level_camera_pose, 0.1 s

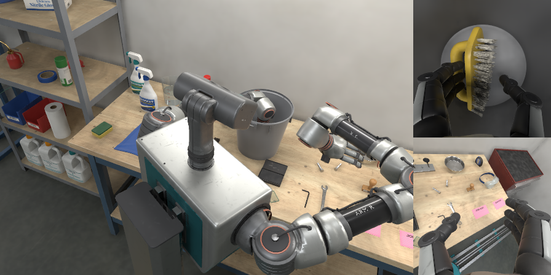R 502 840 859, 72 65 25, 61 -40 -69, 84, tips 0 -52 145, 23 51 147, 0 50 147, -23 50 147. L 289 1167 1301, 2 98 17, 72 10 -69, 66, tips 0 42 145, 23 -41 146, 0 -41 147, -23 -41 147. Base. Camera 1213, 1 66 75, 100 -2 0
R626710465572565525561460431084t500500500i500500500m500500500r500500500 L572792575502598517572510431066t500500500i500500500m500500500r500500500 B500500500

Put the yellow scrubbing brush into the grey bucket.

L572790576502598517572510431070t500503500i500498500m500499500r500498500
